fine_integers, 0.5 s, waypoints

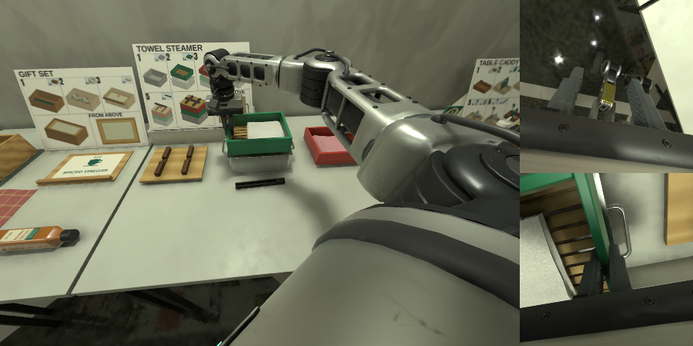R 579 -312 121, -1 -1 -100, 57 82 -1, 9. L 329 265 233, 0 0 -100, 23 -97 0, 55. Base. Head -40 46. Camera 101 -52 458, 53 -45 -72, -64 -77 0
57867,-31212,12105,-9457,-29940,197,874,32937,26545,23263,31178,3576,27,5501,0,0,0,-6988,8005

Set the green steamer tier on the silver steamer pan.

57871,-31352,11238,-9415,-29890,316,0,32983,26527,23244,31181,3578,16,5501,5,-2,2,-6983,8005
